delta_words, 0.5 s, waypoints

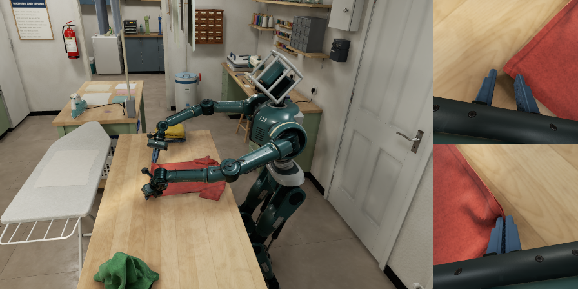R -342 875 1482, -19 83 -52, -94 -1 34, 2. L -301 887 1169, -36 83 43, 76 0 65, 30. Base. Camera 1790, 1 46 89, 100 -2 0

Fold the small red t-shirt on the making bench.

R right 0 tipaway 0 close 2 L right 14 up 41 near 10 tipnear 1 cw 2 tipright 1 open 15 B500500500
